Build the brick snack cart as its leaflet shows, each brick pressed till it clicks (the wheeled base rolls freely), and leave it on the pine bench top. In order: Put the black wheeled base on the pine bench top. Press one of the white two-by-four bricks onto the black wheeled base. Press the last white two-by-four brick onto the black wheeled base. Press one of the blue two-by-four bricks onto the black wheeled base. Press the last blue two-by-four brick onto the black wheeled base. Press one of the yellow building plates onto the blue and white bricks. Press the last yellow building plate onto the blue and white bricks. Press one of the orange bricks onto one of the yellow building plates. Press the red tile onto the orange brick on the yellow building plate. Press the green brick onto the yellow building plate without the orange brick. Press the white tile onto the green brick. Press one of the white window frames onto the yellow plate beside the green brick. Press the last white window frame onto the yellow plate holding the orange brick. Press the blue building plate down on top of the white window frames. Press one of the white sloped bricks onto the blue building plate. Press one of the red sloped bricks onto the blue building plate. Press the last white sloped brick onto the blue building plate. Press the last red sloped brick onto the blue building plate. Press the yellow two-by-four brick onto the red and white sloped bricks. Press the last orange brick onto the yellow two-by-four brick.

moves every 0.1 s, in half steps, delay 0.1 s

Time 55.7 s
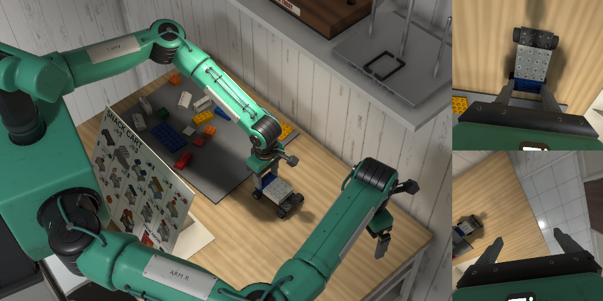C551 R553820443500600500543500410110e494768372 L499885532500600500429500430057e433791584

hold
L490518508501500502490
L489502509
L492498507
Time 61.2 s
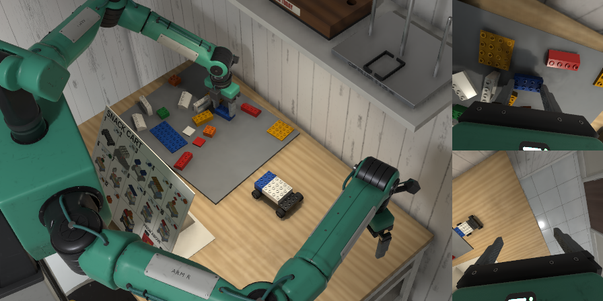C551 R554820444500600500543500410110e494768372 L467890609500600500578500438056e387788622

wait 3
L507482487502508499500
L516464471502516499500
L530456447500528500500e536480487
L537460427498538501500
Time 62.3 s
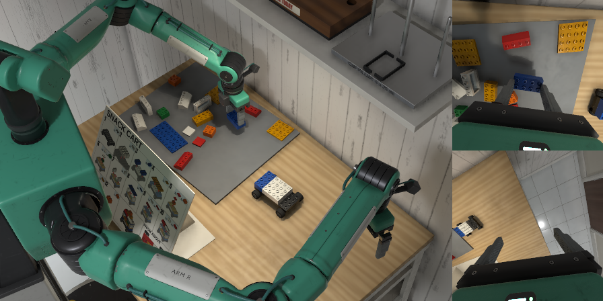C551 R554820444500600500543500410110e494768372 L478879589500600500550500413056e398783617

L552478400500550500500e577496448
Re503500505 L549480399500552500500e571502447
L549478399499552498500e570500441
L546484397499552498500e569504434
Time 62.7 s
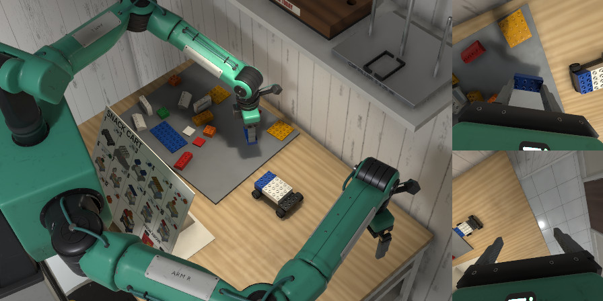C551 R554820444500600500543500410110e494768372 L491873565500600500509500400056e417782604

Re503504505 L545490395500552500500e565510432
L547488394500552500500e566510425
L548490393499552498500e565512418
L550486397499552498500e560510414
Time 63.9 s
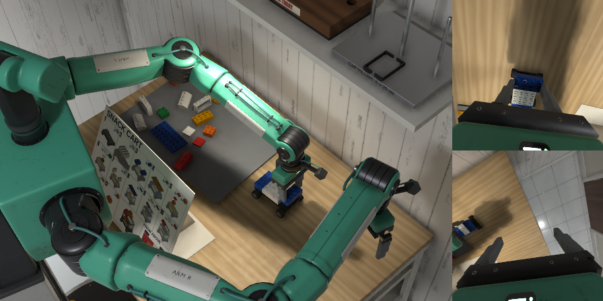C551 R554820443500600500543500410110e494768372 L516878515500600500429500429056e443792564

L497514502500500500500
L497508502
hold
hold
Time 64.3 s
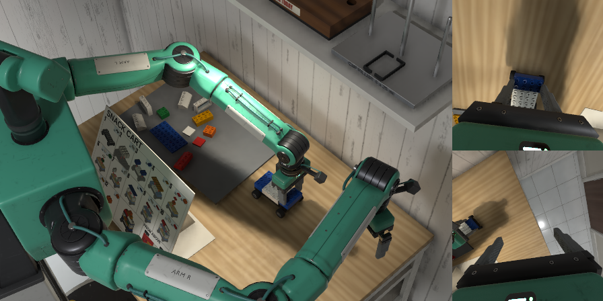C551 R554820443500600500543500410110e494768372 L516881515500600500429500430056e443793563

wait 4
L497496502
hold
hold
hold
L497500502
L497502502
hold
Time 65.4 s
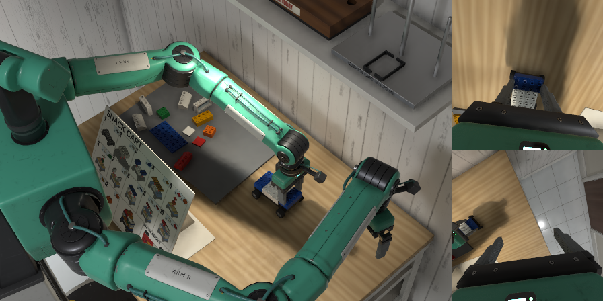C551 R554820443500600500543500410110e494768372 L516881515500600500429500429056e443793564

hold
hold
L493500504500502500500
L490502508
L491502509
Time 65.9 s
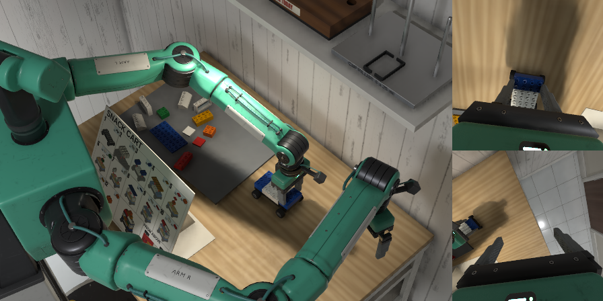C551 R554820443500600500543500410110e494768372 L516882515500600500429500430056e443794564

L494500506
L494502501
L496504500
L498504501
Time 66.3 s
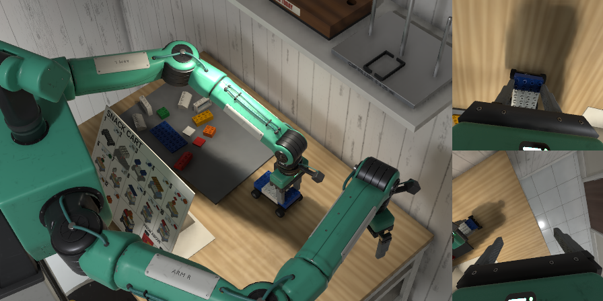C551 R554820444500600500543500410110e494768372 L515882517500600500429500430056e442794565

L498502501
hold
hold
L497510502500500500507
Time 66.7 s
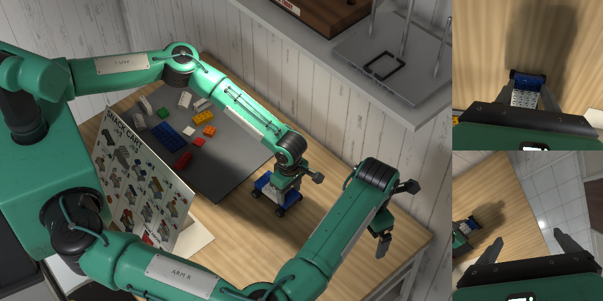C551 R554820443500600500543500410110e494768372 L515883516500600500428500430056e442795565

L496520500
L496528500
L494534501
L494532501
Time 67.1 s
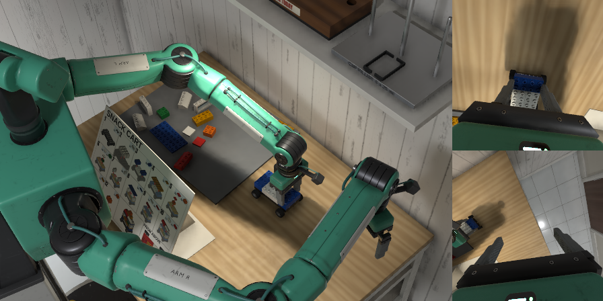C551 R553820443500600500543500410110e494768372 L515885516500600500428500430057e442796564

hold
hold
L492512502500500500490e500500500
L490496503
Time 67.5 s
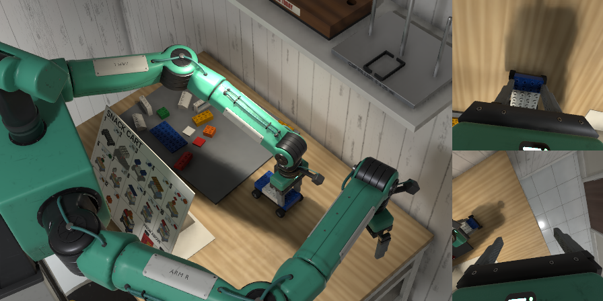C551 R554820443500600500543500410110e494768372 L515885516500600500428500430057e442796564

L494492501
L495492498500500500514
L495492498500500500507
hold
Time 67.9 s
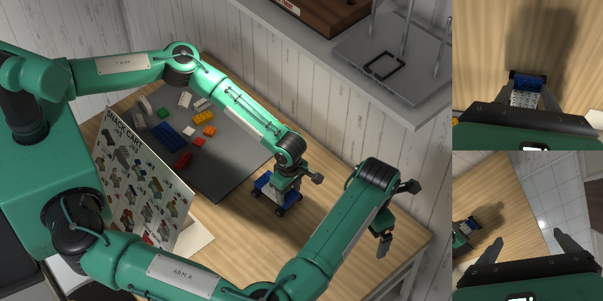C551 R554820444500600500543500410110e494768372 L515884517500600500429500430069e442795565

hold
L498500501
hold
hold
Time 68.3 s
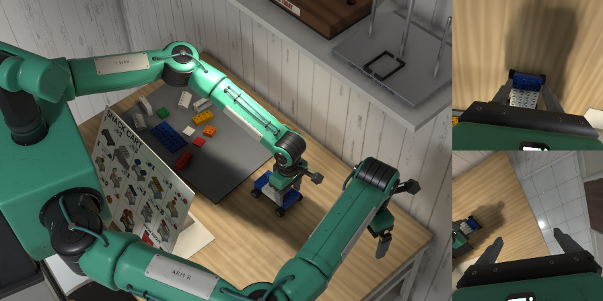C551 R554820443500600500543500410110e494768372 L515884516500600500429500430064e442794565

hold
L496488500
L497480504
L492470518500494500500
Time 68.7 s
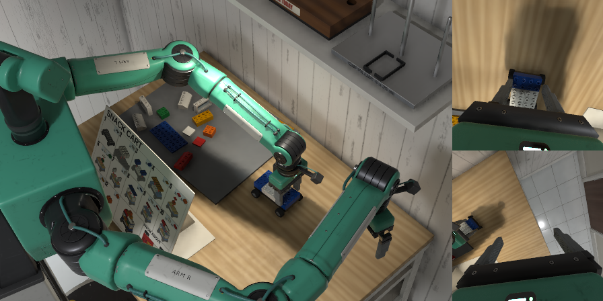C551 R554820443500600500543500410110e494768372 L514883516500600500428500430064e442794565

L482466537500486500503
L468464561500476500500e478472560
L456468582500468500496e468470575
L452476595500464500500e460474580
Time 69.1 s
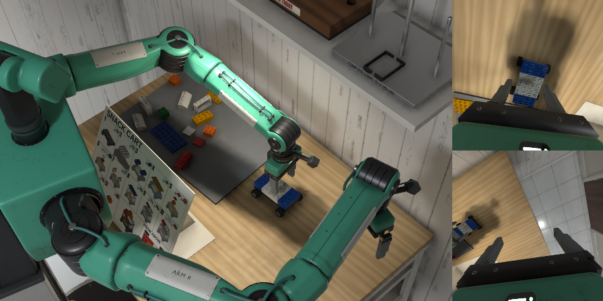C551 R554820443500600500543500410110e494768372 L509875528500600500441500419062e437787579

L451484601500462500500e454484578
L453490601498462501500e451488573
L456492602498460501500
L456490602500460500500
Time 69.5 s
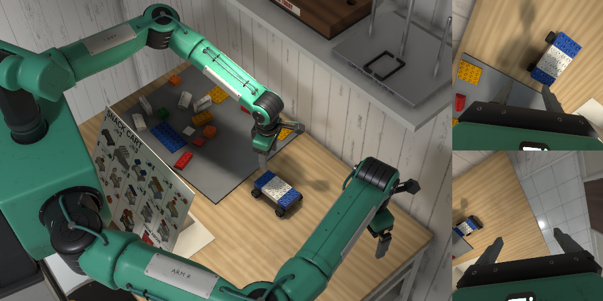C551 R554820443500600500543500410110e494767372 L500873547500600500463500407062e429784592

L453492597501462502500
L451496598501462502500e445492553
L452500595500462500500e443490550
L451500598500460500500e442496548
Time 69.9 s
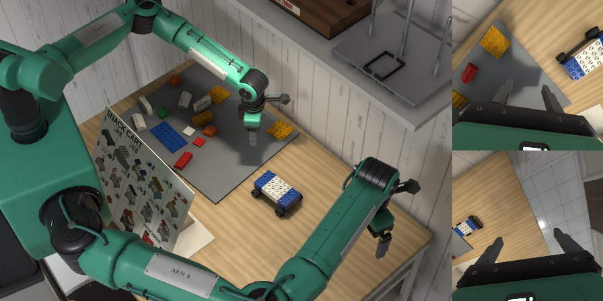C551 R554820443500600500543500410110e494767372 L491872568500600500491500400062e415782606

L451500598500460500500e439498543
L454500599500462500500e442502539
L456500602500462500500e441498535
L452506602500460500500e442506532
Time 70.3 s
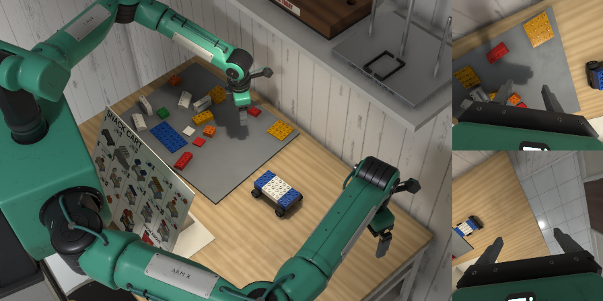C551 R554820443500600500543500410110e494768372 L480873591500600500523500403062e398780618

L452500604500460500500e445500528
L450504603500462500500e447504525
L451506605500460500500e450504521
L451510601500462500500e452506517
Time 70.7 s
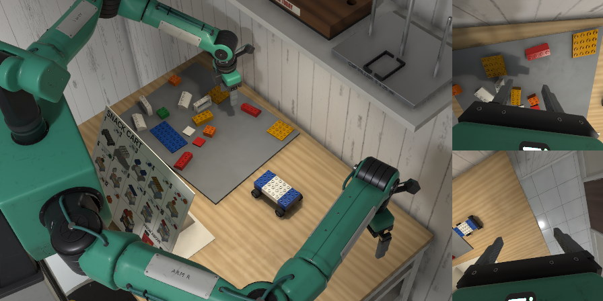C551 R554820444500600500543500410110e494768372 L471873611500600500547500412062e388780623

L453510597500462500500e464508513
L462516580500468500500
L471524559502476499500
L484532529503486501500
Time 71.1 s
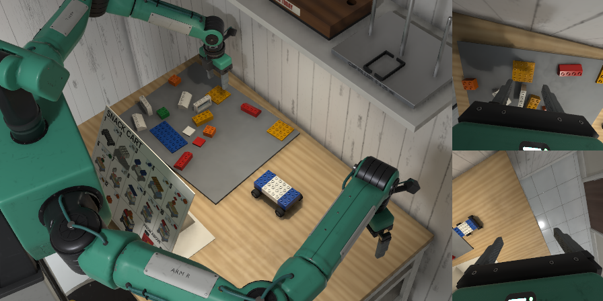C551 R554820444500600500543500410110e494768372 L462877629500600499568499427062e378781626

L496530509
L501524497500500500500
L498514497
L498504497
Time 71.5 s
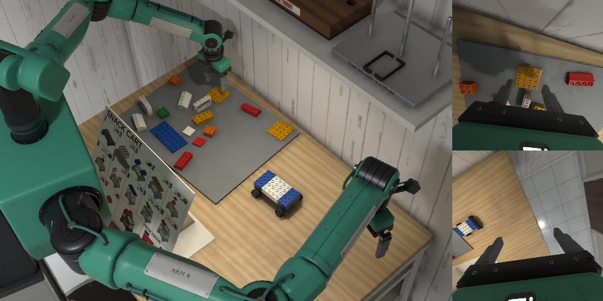C551 R554820444500600500543500410110e494768372 L461883632500600500571500430062e378785625

hold
hold
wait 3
L499500498
hold
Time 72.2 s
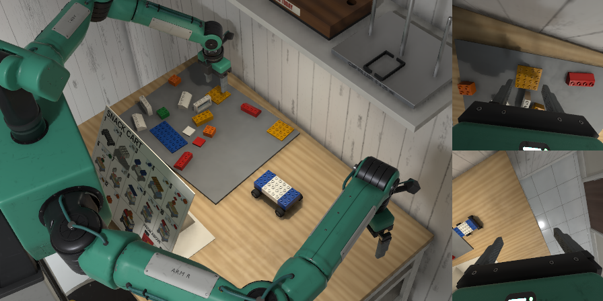C551 R554820444500600500543500410110e494768372 L461884632500600500571500430062e378785625

L498498497
hold
hold
L497522499
L499546498
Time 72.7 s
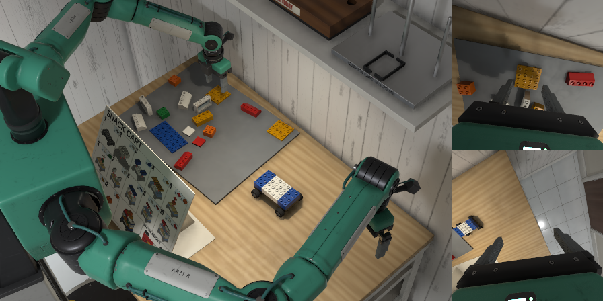C551 R554820444500600500543500410110e494768372 L461884631500600500571500430062e378785625

L499546498
L500528500e518514492
L498516501
L497508499
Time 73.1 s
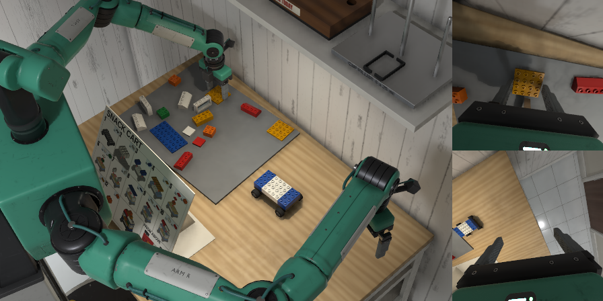C551 R554820444500600500543500410110e494768372 L461892631500600500571500430062e381789624

hold
L497500499
L497500499500500500460
L497500499500500500460
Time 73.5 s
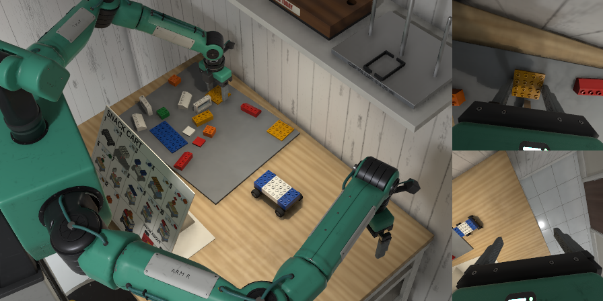C551 R554820444500600500543500410110e494768372 L461893631500600500571500430062e381790624

L497500499500500500460
L497500499500500500490
L497500499500500500490
L497500499500500500490
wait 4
L498476501
L499450498
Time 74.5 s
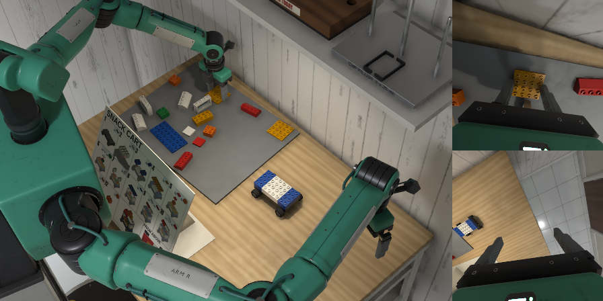C551 R554820444500600500543500410110e494768372 L461893631500600500571500429056e381790624

L505426481
L513418461e502460503
L522424440
L528438423
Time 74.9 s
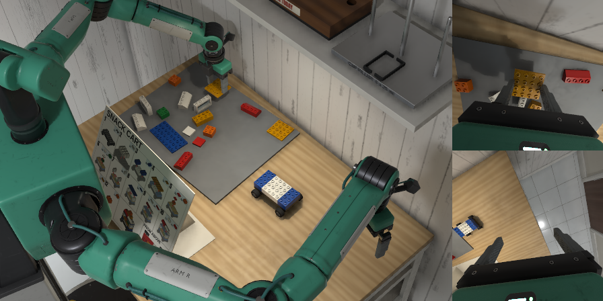C551 R554820444500600500543500410110e494767372 L463878626500600500571500430056e379781625

L530452410
L532460405e542480486
L536468404
L539472405
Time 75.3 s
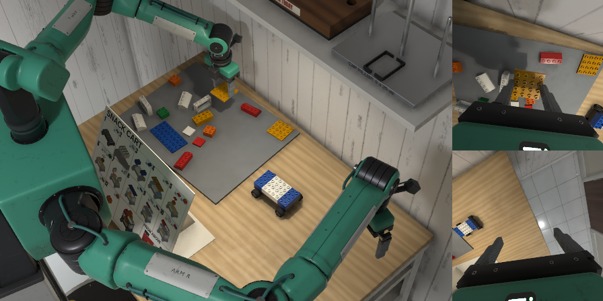C551 R554820444500600500543500410110e494768372 L469870610500600500571500430056e384778624

L538478408
L537484406e563494470
L535488403e567492465
L536486400
